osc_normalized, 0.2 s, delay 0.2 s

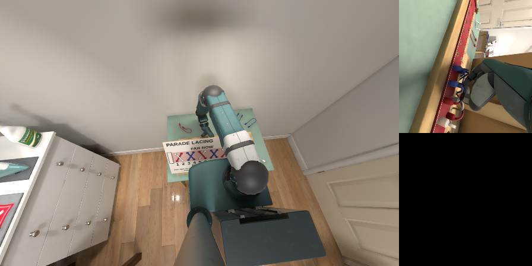R 373 86 44, -56 41 -72, -58 -82 -1, 0, tips 14 38 105, 19 52 108, 7 45 63. Base. Head -6 63. Camera 1 166 965, 45 -4 -89, -10 -100 0

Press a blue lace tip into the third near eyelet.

[-0.003, 0.001, -0.001, 0.000, 0.000, 0.000, 1.00, 0.000, 0.000, 0.000, 0.000, 0.000, 0.000, 0.000, 0.000, 0.000, 0.000, 0.000, 0.000, 0.000, 0.000]
